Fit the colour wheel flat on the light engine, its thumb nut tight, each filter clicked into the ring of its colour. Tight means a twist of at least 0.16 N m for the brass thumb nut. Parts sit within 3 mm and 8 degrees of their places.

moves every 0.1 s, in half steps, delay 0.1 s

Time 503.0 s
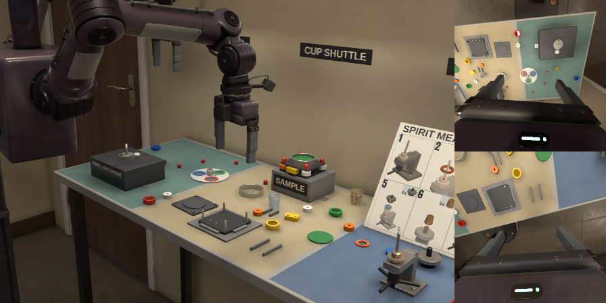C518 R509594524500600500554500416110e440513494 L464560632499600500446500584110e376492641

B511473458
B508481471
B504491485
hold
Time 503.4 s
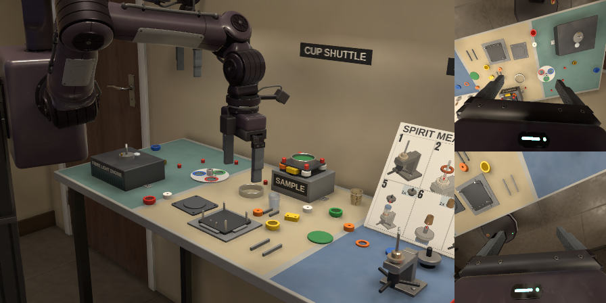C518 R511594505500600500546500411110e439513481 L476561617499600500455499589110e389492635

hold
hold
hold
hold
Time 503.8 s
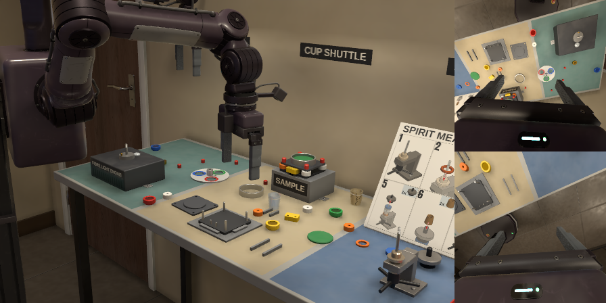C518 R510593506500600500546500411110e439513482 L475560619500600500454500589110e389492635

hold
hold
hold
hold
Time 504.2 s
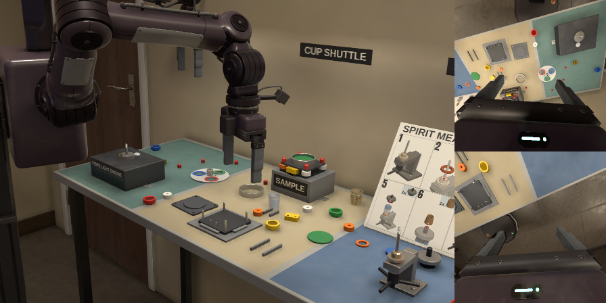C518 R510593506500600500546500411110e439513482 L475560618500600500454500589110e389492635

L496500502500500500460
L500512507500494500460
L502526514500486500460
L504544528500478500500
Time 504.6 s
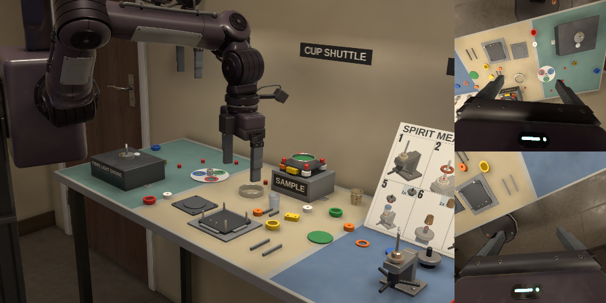C518 R510593506500600500546500411110e439513482 L476563619500600500450500587109e391493636

L506562539500470500500
L507576548498462499460
L508582553500458497463
L508586553501456498500
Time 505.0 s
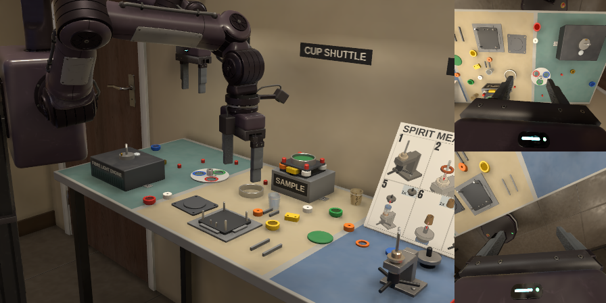C518 R510593506500600500546500411110e439513482 L478579629500600499429500570070e397496645

L509588552500456500500
L509588552500456500500
L509586554501456498500
L509586554501456498500e543552549
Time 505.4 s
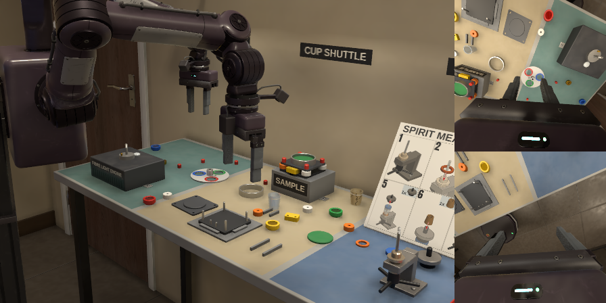C518 R510593506500600500546500411110e439514481 L481599640500600500409500542043e405504655

L509586554501456498500e545568563
L511588553500458500500e543580567
L508588553500458500500e538586563
L508586553501456498500e532586554
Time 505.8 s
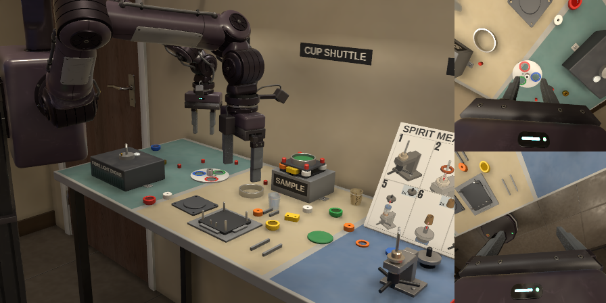C518 R510593506500600500546500411110e439513481 L484619652499600500401499510043e414521669

L509584552501458498500e528586543
L506576542500472500500e522570527
L503564532500486500500e518556516
L503546520e513544510
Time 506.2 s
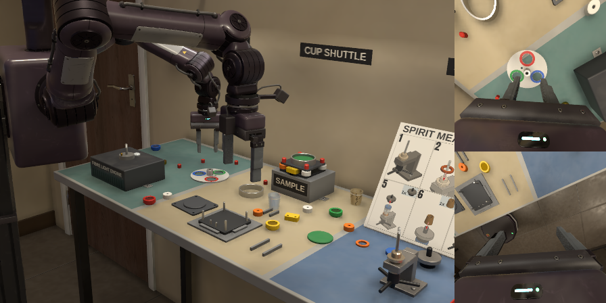C518 R510593506500600500546500411110e439513481 L487636661499600500401499488043e418536676

L500532510e508532506
L498514503e506518502
L497502500
hold
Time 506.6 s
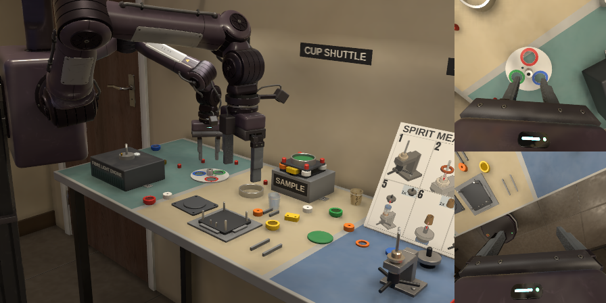C518 R510593506500600500546500411110e439513481 L487640662500600500401500488043e419540677

hold
hold
hold
L494498501
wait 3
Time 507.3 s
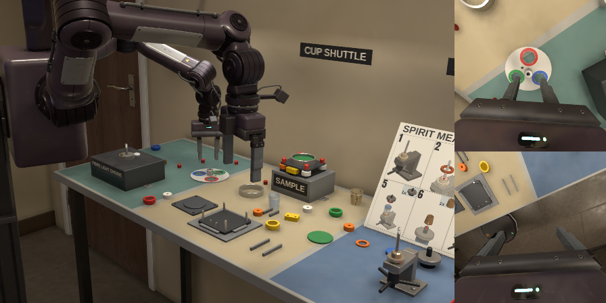C518 R510593506500600500546500411110e439514481 L487640663500600500401500488043e419540677

L499512502
L502526501
L503538500
L503544500
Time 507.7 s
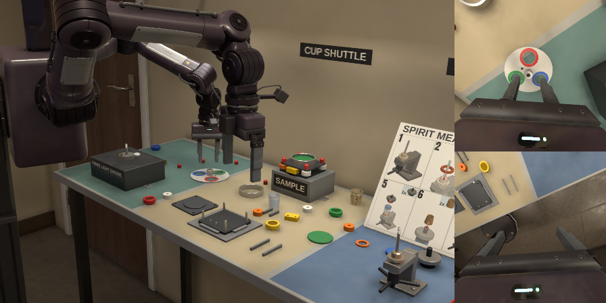C518 R510593506500600500546500411110e439513481 L488644663499600500401499488043e421543677

L498540499
L497528500
L497514500
hold
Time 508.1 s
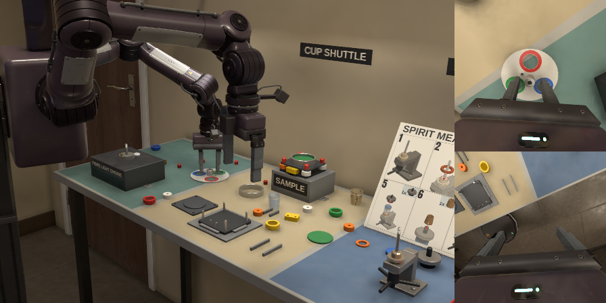C518 R510593506500600500546500411110e439514481 L488652662499600500401499488043e422547676

hold
L497498500500500500460
L497498500500500500460
L497498500501500498460
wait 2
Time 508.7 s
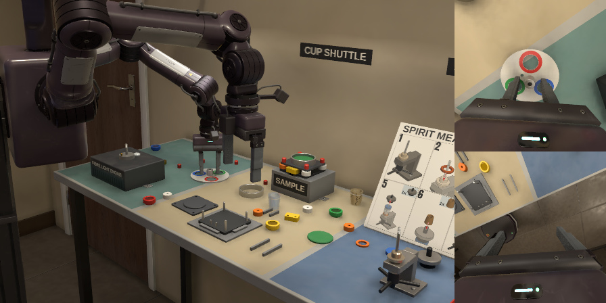C518 R510593506500600500546500411110e439514481 L488652662500600501401500488035e422547676

L496498502500500500465
hold
hold
L497496500
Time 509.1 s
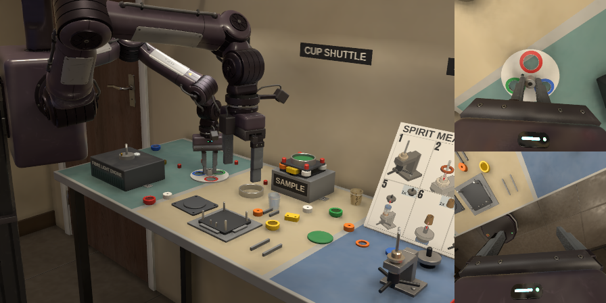C518 R510593506500600500546500411110e439513481 L488652663500600501401500488022e422547677

L497484500
L497468500
L497448500
L496436499498496499500
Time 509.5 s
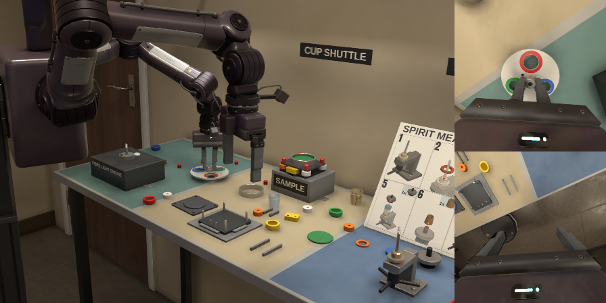C518 R510593506500600500546500411110e439514481 L488646663500600501401500488022e421543677

L488442496500476500500
L479456492499456502500
L470466487500444500500
L462472487500438500500
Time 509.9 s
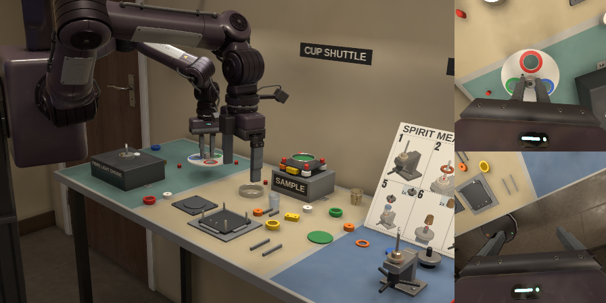C518 R510593506500600500546500411110e439513481 L483635660500600500411500454022e416539680

L460474487500436500500
L459478485500436500500
L458480483500436500500e480498517
L458480483500436500500e477482510
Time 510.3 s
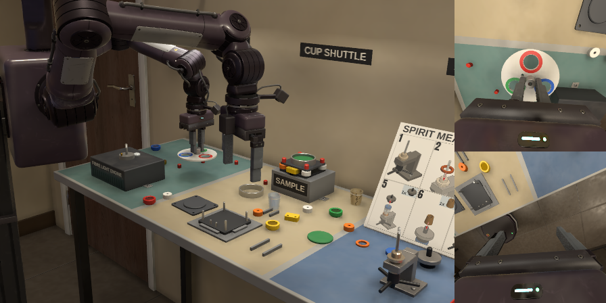C518 R510593506500600500546500411110e439514481 L475630657500600500443500418022e411539686

L459480485500436500500e477482510
L456480485500436500500e477484510
L456482485500436500500e477484510
L458482483498436499500e478486509
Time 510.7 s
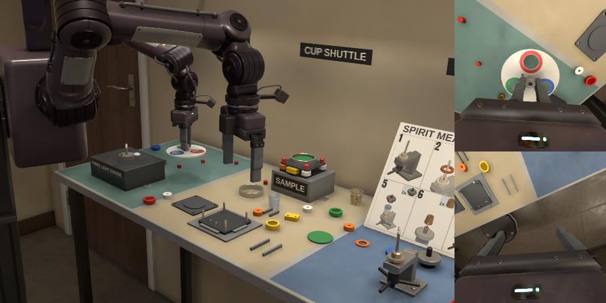C518 R510593506500600500546500411110e439513481 L467627654500600501482501402022e405534689

L458482483498436499500e479482504
L456482485500436500500e479484504
L455484484499436502500e480492507
L458484483499436502500e479484504
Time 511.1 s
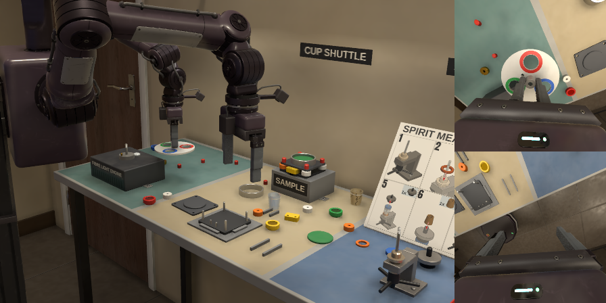C518 R510593506500600500546500411110e439514481 L457623650500600500536500407022e399531691

L458482483500436500500e480484503
L456482485500436500500e478492506
L456484485500436500500e477484500
L456484485500436500500e481484498
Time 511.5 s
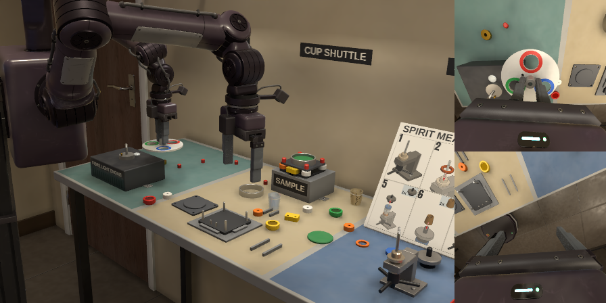C518 R510593506500600500546500411110e439514482 L449620647500600500572500430022e393528692

L458482483500436500500e481494506
L458484483499438502500e480490503
L462486487499446502500e481480496
L470488490500458500500e484486498
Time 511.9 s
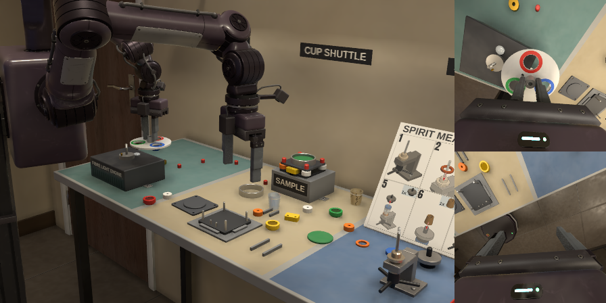C518 R510593506500600500546500411110e439514482 L440617644500600500595500469022e388525693

L482494494500476500500e493496500
L493498500500492500500
hold
hold
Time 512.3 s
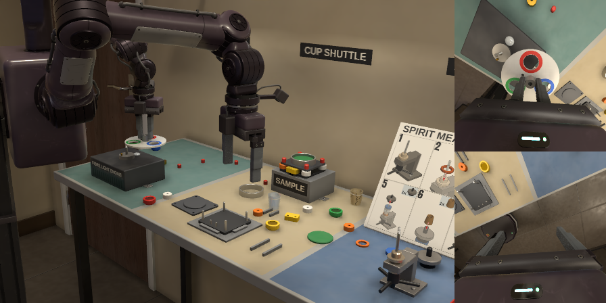C518 R510593506500600500546500411110e439514482 L438616643500600500598500479022e387524693

L497498500 B500500501
B500500510
B500500527
B500500544
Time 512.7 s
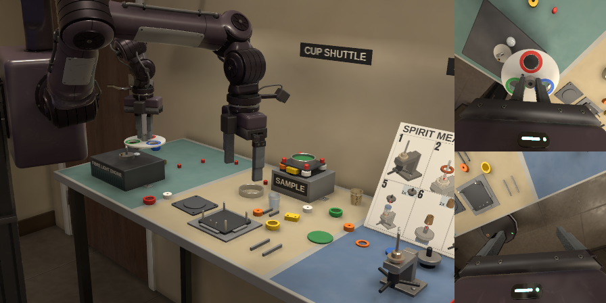C518 R513593510500600500549500413110e443514484 L436616645500600500599500483022e383524693

B500500555
B500500559
B500500556
B500500546
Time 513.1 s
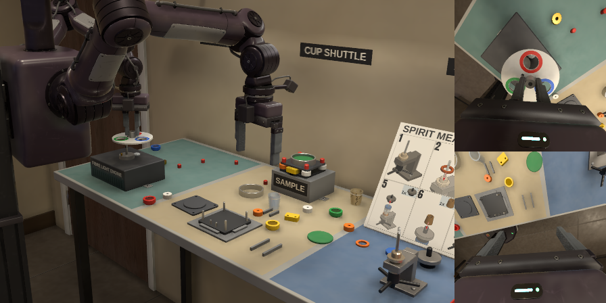C518 R522593536500600500563500422110e457514497 L423617656500600500600500500022e362524693

B500500530
hold
hold
hold
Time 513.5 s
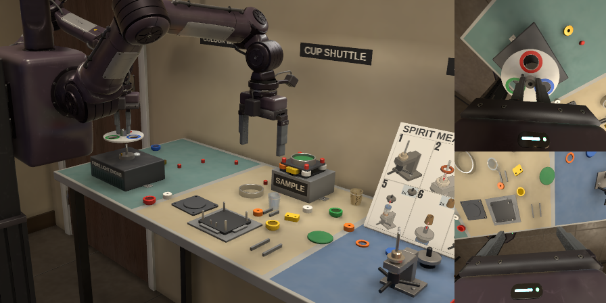C518 R523593544500600500567500426110e461514502 L418616658500600500600500505022e356524692

hold
hold
L497498500500498500500
L508500496500482500500
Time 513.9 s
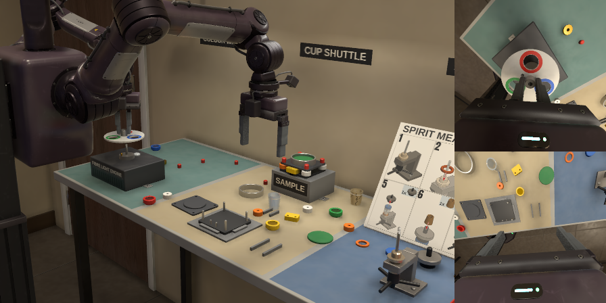C518 R523593543500600500567500426110e461514502 L419616658500600500600500506022e356524692

L520500493500464500500
L530500490500452500500
L536502489501444498500
L536504489501440498500e542504494
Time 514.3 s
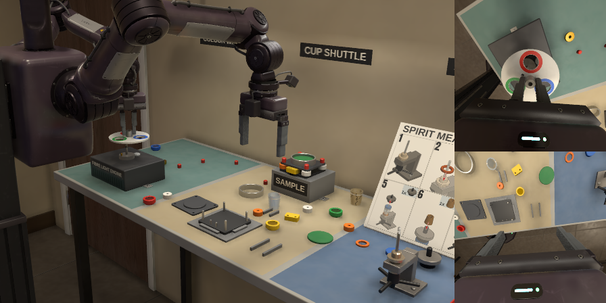C518 R524593543500600500567500426110e461514502 L425617656499600501592500539022e364525692

L536502489498440499500e538504493
L534500488498442499500e539506491
L534502488500440500500e539496484
L536502489500440500500e538490479
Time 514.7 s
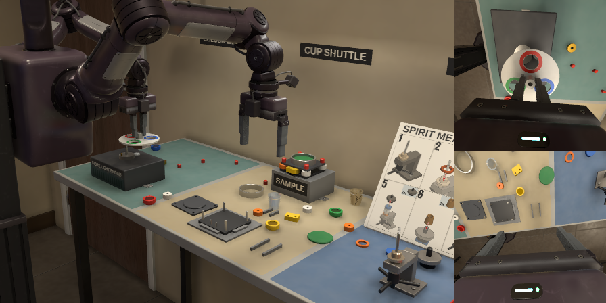C518 R523593543500600500567500426110e461514502 L433618653499600500565500576022e372525689

L536500489501442498500e538498483
L530500490501450498500e533506489
L522500494500462500500e528508493
L510500497498478499500e515506496
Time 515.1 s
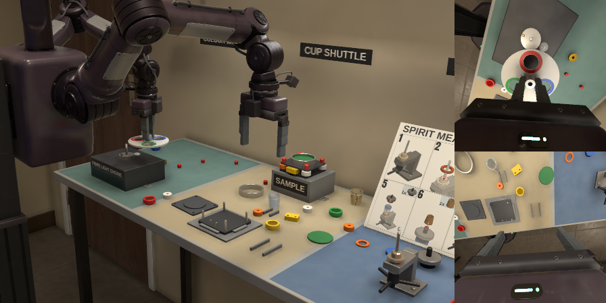C518 R524593543500600500567500426110e461514502 L441619651499600500531500595022e379526686

hold
L497498500
hold
L496498499
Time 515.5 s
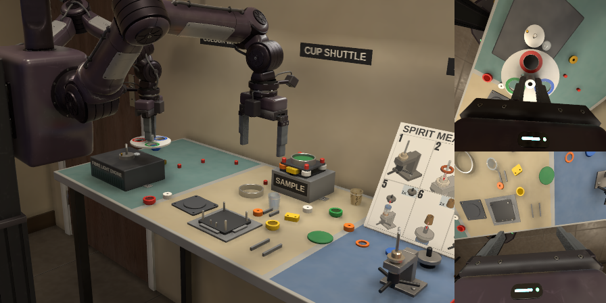C518 R523593543500600500567500426110e461514502 L441619651500600500530500596022e379526686

L486498502
L474498508
L455498514
L440498517
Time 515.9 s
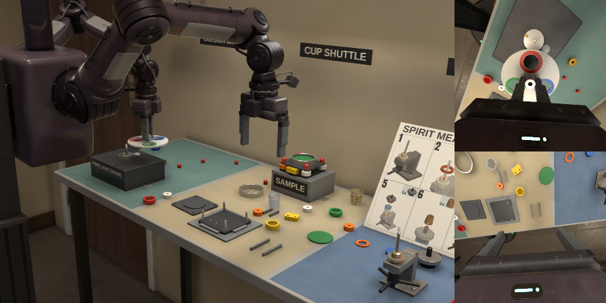C518 R524593543500600500567500426110e461514502 L436619652500600500530500595022e374526689

L434498518
L437498518
L449500515
L462504511e469500505
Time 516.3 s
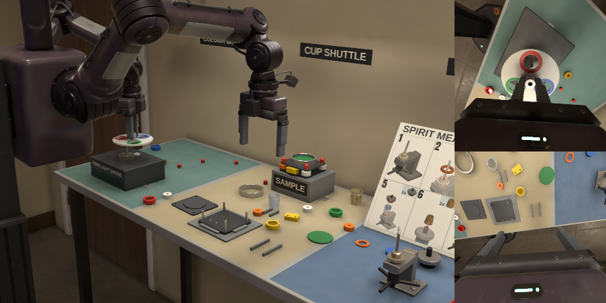C518 R523593543500600500567500426110e461514502 L424619657500600500530500595022e362528693

L474508508
L482508504
hold
L494500501
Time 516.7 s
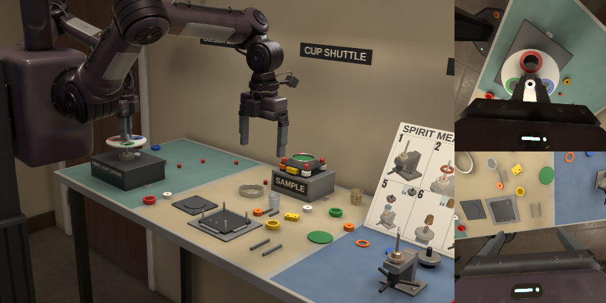C518 R523593543500600500567500426110e461514502 L420621658500600500530500595022e359528694

hold
hold
L497502500
L496504502
L496510502
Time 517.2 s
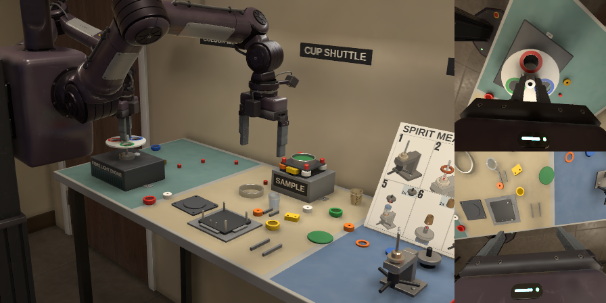C518 R523593543500600500567500426110e461514502 L420621658500600500530500595022e359529694

L497512500
L497508498
hold
L497498500
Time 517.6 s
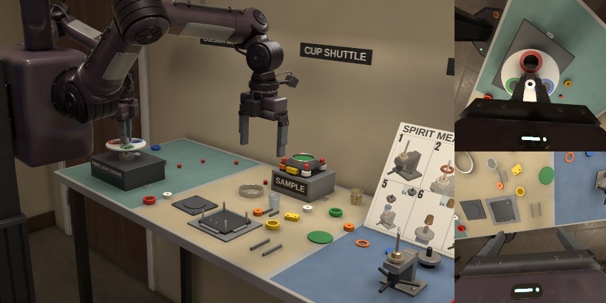C518 R523593543500600500567500426110e461514502 L420623658500600500530500595022e360530695

hold
L497500500
L497512500
L497522500
L497526500
L496528499
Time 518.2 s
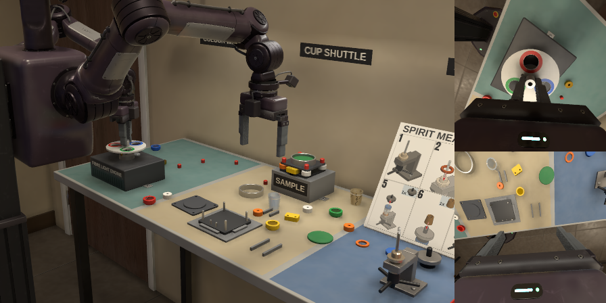C518 R523593543500600500567500426110e461514502 L420626658500600500530500595022e361531695

L496536499
L496534502
hold
hold
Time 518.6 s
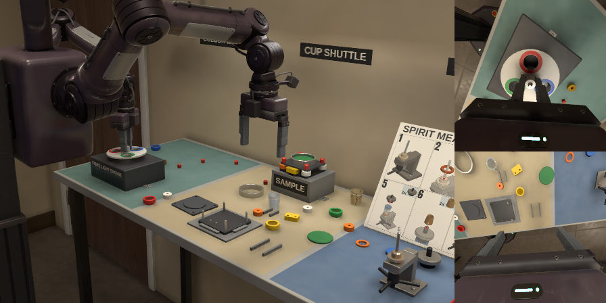C518 R524594544500600500567500426110e461514502 L420632658500600499530501595022e363534696

hold
L497498500
L497500500502500501526
hold
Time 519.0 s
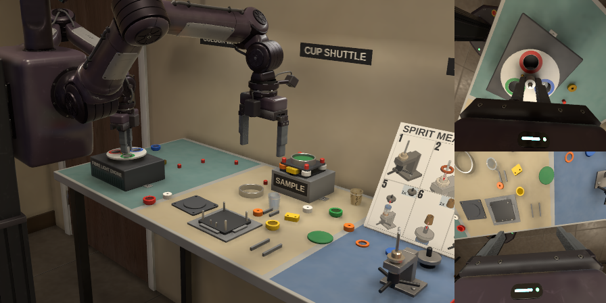C518 R523593543500600500567500426110e461514502 L420632658500600500530500595022e363534696

L496498499500500500500
hold
hold
hold
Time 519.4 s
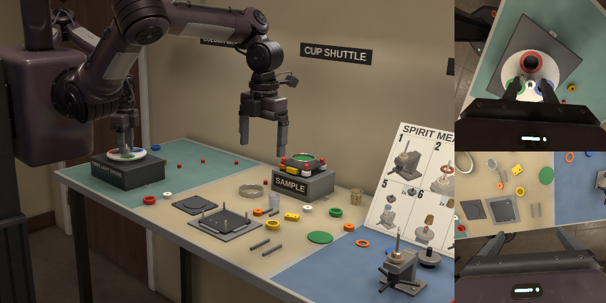C518 R523593543500600500567500426110e461514502 L420632658500600500530500595048e363534696

L497498500
L499488502
L499472502
L499452502e487474490
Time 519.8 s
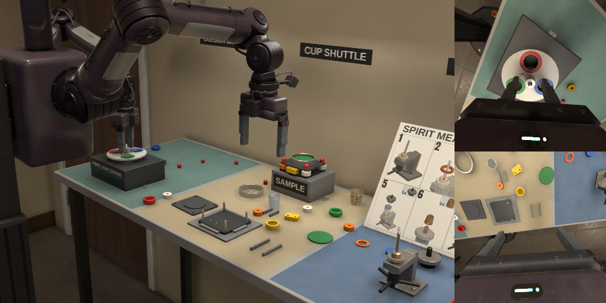C518 R524593543500600500567500426110e461514502 L420629658500600500530500595048e362532696

L502442507
L522458534
L541482563
L550504577
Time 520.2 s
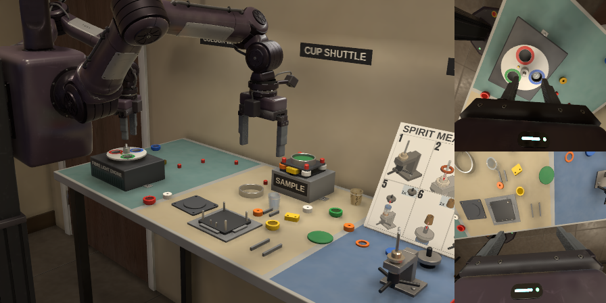C518 R523593543500600500567500426110e461514502 L425620665500600500530500595048e360529694

L553518579e532506497
L551524578e539508494
L548530573501502498500e542514497
L543542567
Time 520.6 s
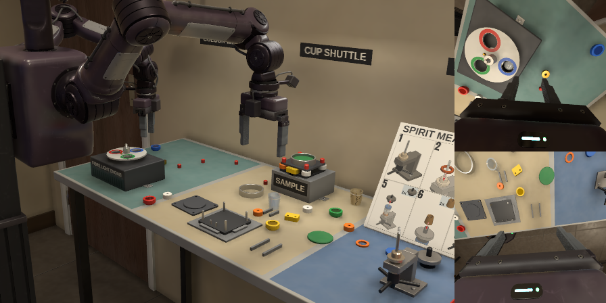C518 R524593543500600500567500426110e461514502 L437625682499600500530501595048e368531694

L537554557
L524560538
L513558520
L502546507
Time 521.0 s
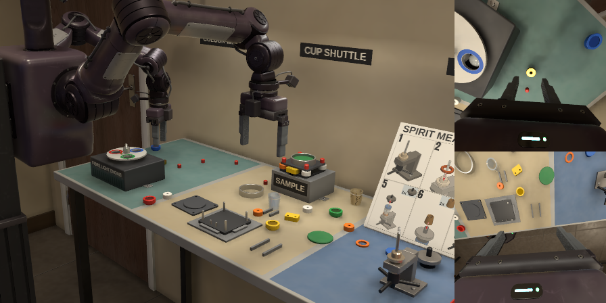C518 R524593544500600500567500426110e461514502 L444639691499600500530500595048e375538694

L497530500
L497514498
hold
hold
